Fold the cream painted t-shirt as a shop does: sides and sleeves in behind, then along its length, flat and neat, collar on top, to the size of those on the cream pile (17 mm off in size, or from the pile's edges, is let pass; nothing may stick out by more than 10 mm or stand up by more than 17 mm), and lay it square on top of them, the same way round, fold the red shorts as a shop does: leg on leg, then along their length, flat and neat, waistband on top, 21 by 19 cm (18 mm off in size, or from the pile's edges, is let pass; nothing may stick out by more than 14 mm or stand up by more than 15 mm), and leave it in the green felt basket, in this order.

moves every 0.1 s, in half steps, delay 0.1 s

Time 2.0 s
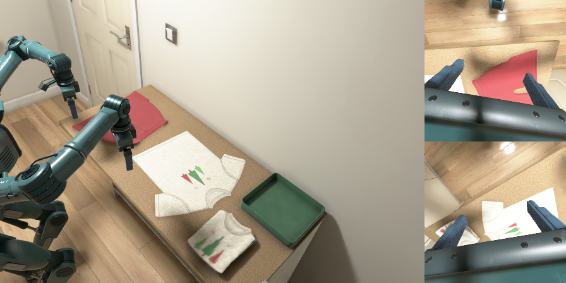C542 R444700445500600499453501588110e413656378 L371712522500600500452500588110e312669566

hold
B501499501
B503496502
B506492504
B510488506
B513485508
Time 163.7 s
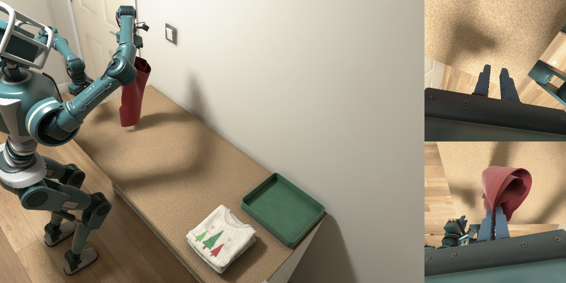C542 R426682576500600500584500446004e433650504 L364744575502600503445504417018e314685629

hold
hold
hold
hold
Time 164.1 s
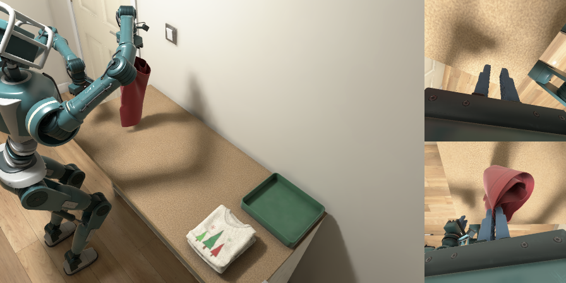C542 R426682576500600500584500446004e433650504 L364744575502600503445504417018e314685629

hold
hold
hold
hold
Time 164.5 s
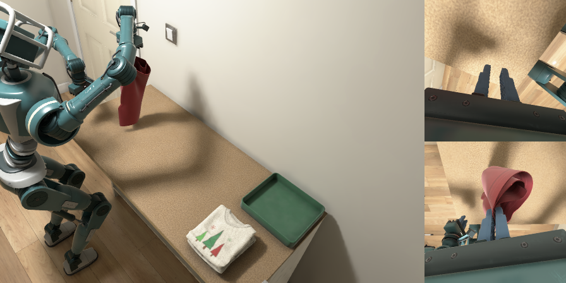C542 R426682576500600500584500446004e433650504 L364744575502600503445504417018e314685629

hold
hold
hold
hold
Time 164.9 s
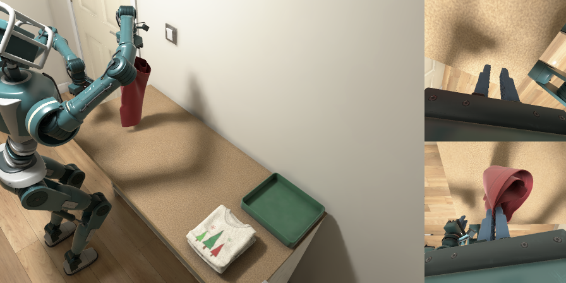C542 R426682576500600500584500446004e433650504 L364744575502600503445504417018e314685629

hold
hold
hold
hold
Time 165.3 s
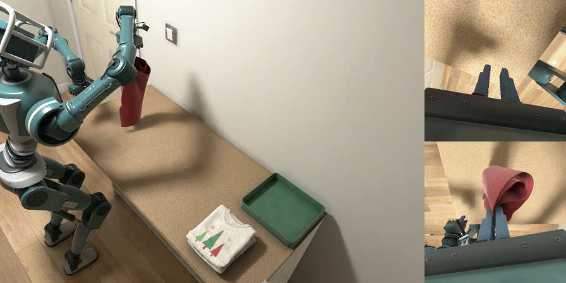C542 R426682576500600500584500446004e433650504 L364744575502600503445504417018e314685629

hold
hold
hold
hold
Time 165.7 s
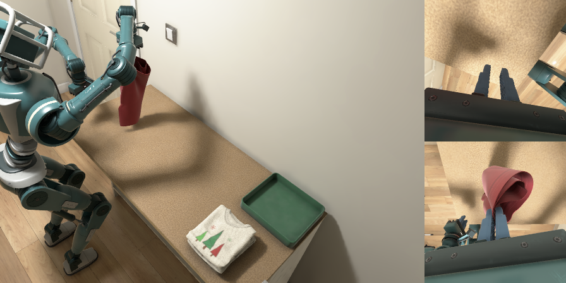C542 R426682576500600500584500446004e433650504 L364744575502600503445504417018e314685629

R499498502500496500500 L497494507497492501540
R500498504500492500500 L494488517496484500540
R499498506501490498500 L492486523494480499540
R499498506501490498500 L492486523494480499540
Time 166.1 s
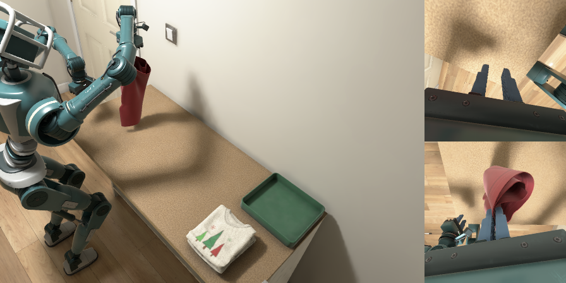C542 R426682576500600500586500449004e433650505 L364743577502600502450502413029e311685630

R498498505501490498500 L492484523496478500540
R499500506499488497500 L493484525496476500540
R499500508499488497500 L493482525494476499534
R499498508500488500500 L492482527494476499500
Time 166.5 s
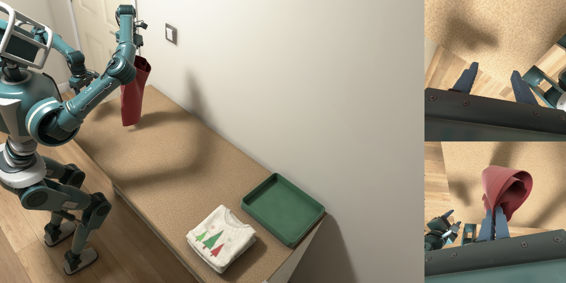C542 R426682578501600501590499456004e433650506 L362740582502600498465499406065e303685631

R499496506502488501500 L492482527494474499500
R499498506501488498500 L494480528493474501500
R499498508501488498500 L494480528493472501500
R498498510501486498500 L496480529494472499500
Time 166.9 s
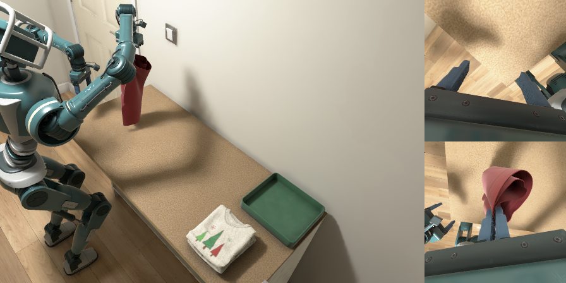C542 R425681579502600501593499464004e432650508 L360736588504600493484493402090e295685632

R499498508501486498500 L496480529492472499500
R499498506501486498500 L495478531492470499500
R499498508501486498500 L498478530491468500500
R499498508501484498500 L498476528491468500500
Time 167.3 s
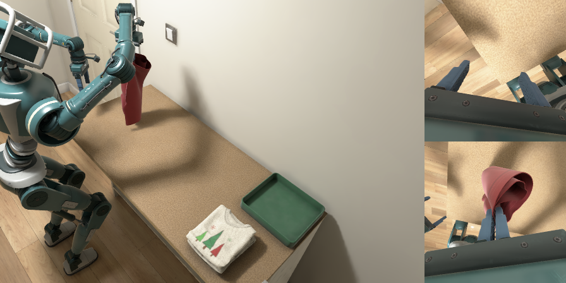C542 R425681581503600502597498475004e431651510 L359730595507599487509487401090e286685631

R499500508501484498500 L500476529493468501500
R499498508501484498500 L500476529494468499500e476488496
R499498508501484498500 L501476527492468499500
R497498507501484498500 L502476525489466500500
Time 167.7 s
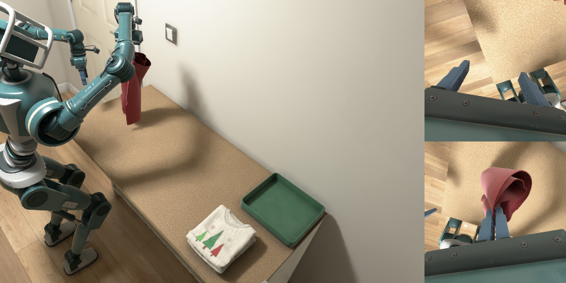C542 R425681583504600503599497486004e430651511 L359726601510598484530482406090e282683631

R499498508501484498500 L504476526491466500500
R499498508501484498500 L506474525491466500500
R499500508501484498500 L508474521492466499500
R499500508501484498500 L509476519492464499500
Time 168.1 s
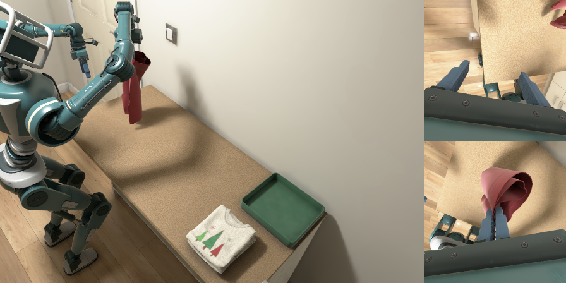C542 R424681585504600503600496498004e430651512 L359720606515597480553475419090e279682630

R499498508501484498500 L510474518491464500500
R499498508501482498500 L513474515489464500500
R499500506501482498500 L514474513488466501500
R498500505501484498500 L515474511486468502500
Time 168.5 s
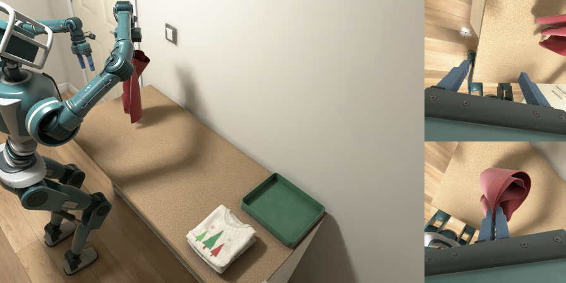C542 R424680586505600505599494511004e429652514 L362715610522595478573470439090e278681629

R497500507501484498500 L515474511485468504500
R497498507501484498500 L515476511485470504500
R499498506501484498500 L517476512485470504500
R499500506499482497500 L517474510485468504500
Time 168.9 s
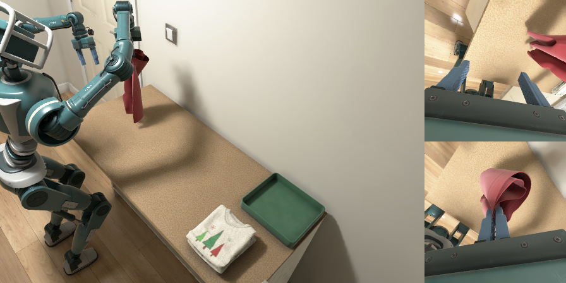C542 R423681588506600506597493523004e429652515 L365709613525593474586466462090e280680630

R499500506499482497500 L518474513486468502500
R498500505499484497500 L518476513486470502500
R498500505501486498500 L519476511485470504500e510484498
R499500506501484498500 L521476512487470505500
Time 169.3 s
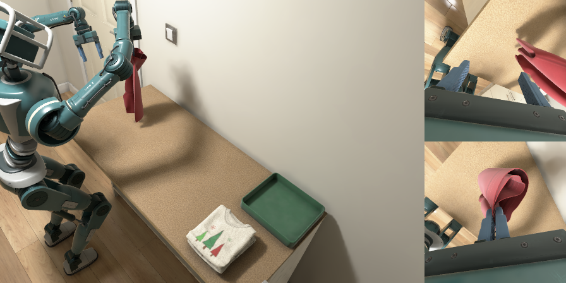C542 R423681589507600506593492535004e428652516 L369704616530590470593465487090e282678630

R499498506501484498500 L521476512488470503500
R498498505501486498500 L520478514486472502500
R498500505500486496500 L520478514486474502500
R498500504500484496500 L521478512488472503500
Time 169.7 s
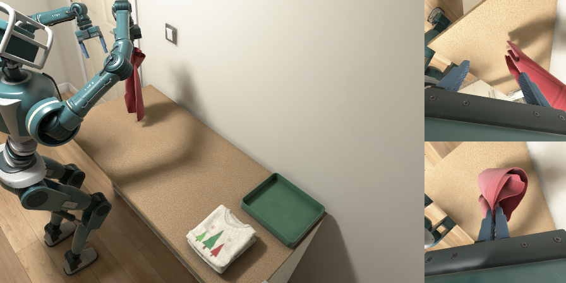C542 R423680591507599507589490545004e427653517 L373698618534588467594468512090e284675629

R500498504501486498500 L521478512488472503500
R500498504500486500500 L521478512488474503500
R498500505499486497500 L521480512488476503500
R498500504499488497500 L521482512488476501500
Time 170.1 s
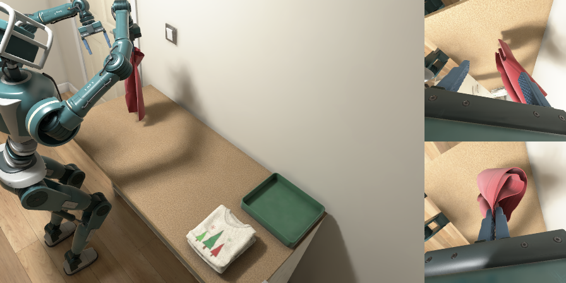C542 R423680592508599508583489555004e427653518 L378694621539586466590472534090e287673629

R498498504501488498500 L520482509490478502500
R498498504501488498500 L520482509490478502500
R499500502501488498500 L519482511490478502500
R499500502501490498500 L517484510490480502500
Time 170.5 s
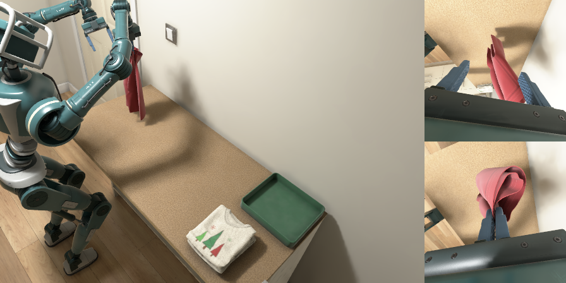C542 R422680593509599509577487562004e427653518 L382690623544584466583477551090e290672629

R501500503501490498500 L517484510490480502500
R498498504500490500500 L518486508490480502500
R498498504498490499500 L516486507492482503500
R499500502499492497500 L515486507493484501500
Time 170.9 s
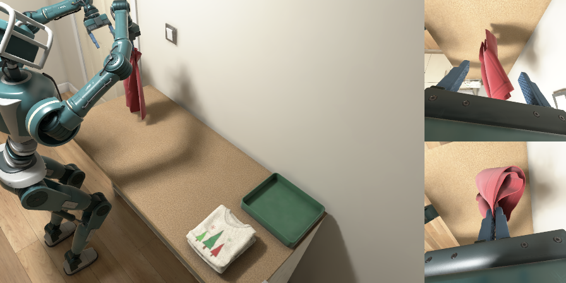C542 R422681593509599510572487568004e427653518 L386686626547582467574483565090e293670629

hold
R500500500500498500500 L502498501
L500500500500500500500
hold
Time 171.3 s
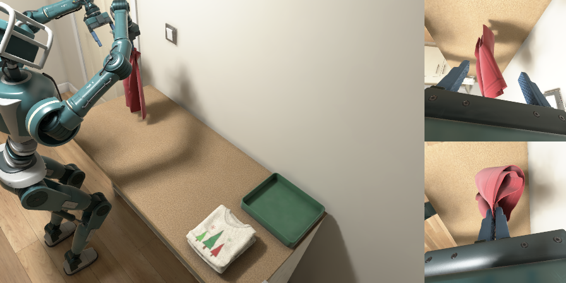C542 R422681593510599510569486571004e426653519 L388684627549581468569486571090e294669628

hold
L500500500
hold
hold
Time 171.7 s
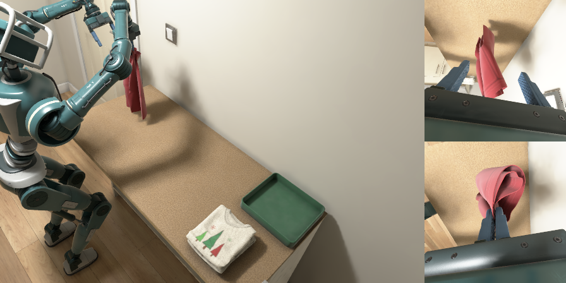C542 R422681594510599510569486571004e426654519 L388684627549581468569486571090e294669628

hold
B500499500
B499496500
B499493500
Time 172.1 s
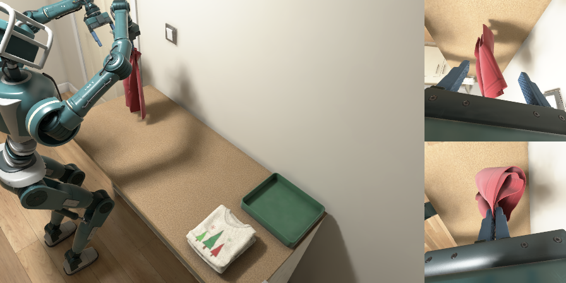C542 R422681593510599510569486571004e426654519 L388684626549581468569486571090e294669628

B500490500
B500487500
B499485500
B499483500
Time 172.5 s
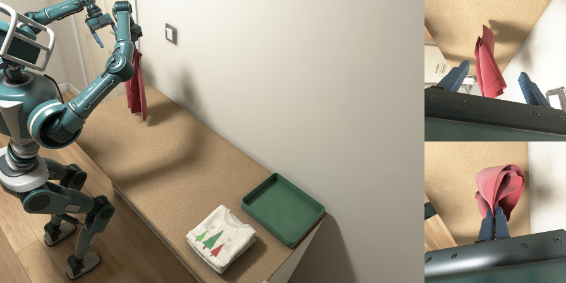C542 R426681590510599510569486571004e429654516 L392684623549581468569486571090e297669625

R498498499 B499480500
B499478500
B499476500
B499474500
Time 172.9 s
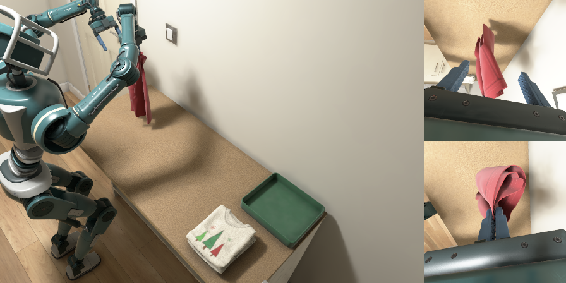C542 R432681583510599510569486571004e435654509 L398684616549581468569486571090e303669619

B499472500
B499470500
B498468500
B498466500
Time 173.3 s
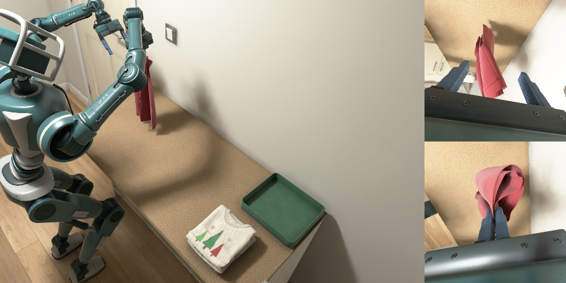C542 R440681574510599510569486571004e443653501 L406684607549581468569486571090e311669610

B498465500
B499464500
B498463500
B498463500
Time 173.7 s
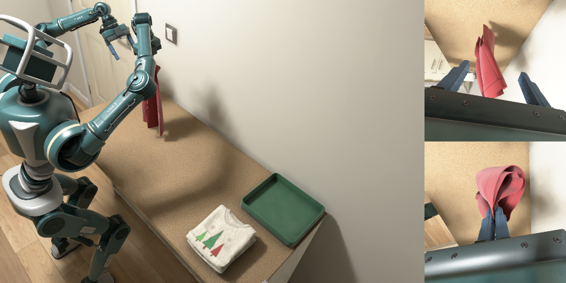C542 R451681563510599510569486571004e454653489 L417684596549581468569486571090e322669599

B498462500
B499461500
B498460500
B498460500
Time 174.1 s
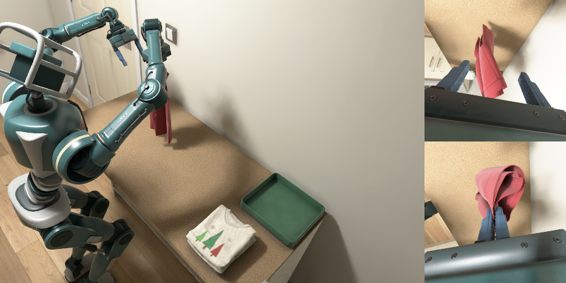C542 R463681550510599510569486571004e465653477 L429684583549581468569486571090e333669587

B498460500
L500500500 B498461500
B498461500
B498462500
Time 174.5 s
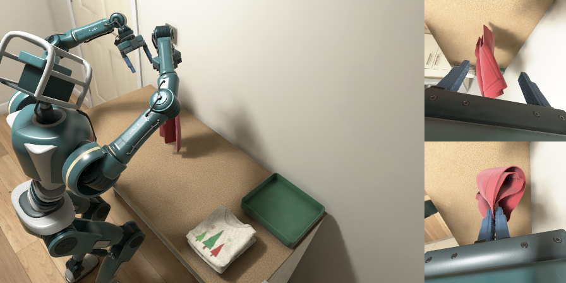C542 R474681537510599510569486571004e477653464 L441684571549581468569486571090e345669574

B499462500
B499463500
B498465500
B498466500
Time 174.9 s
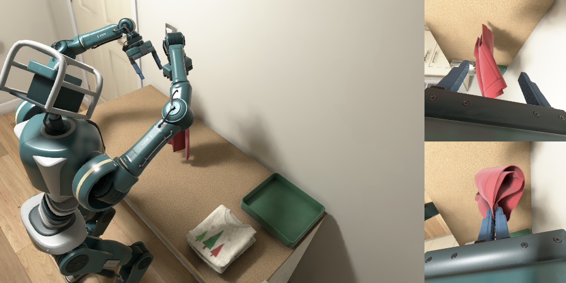C542 R487681524510599510569486571004e491654449 L453684557549581468569486571090e359669559

B498467500
B499468500
B499470500
B499472500
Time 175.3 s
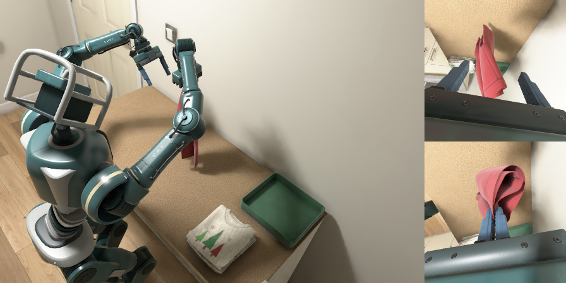C542 R496681515510599510569486571004e499653441 L462684548549581468569486571090e367669551

B499475500
B499477500
B499478500
B499480500
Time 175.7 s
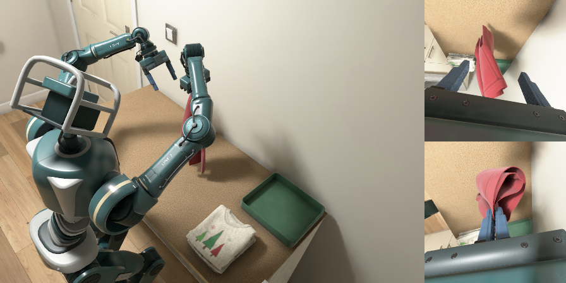C542 R503681507510599510569486571004e506653433 L469684540549581468569486571090e375669543

B499483500
B499486500
B499489500
B500491500
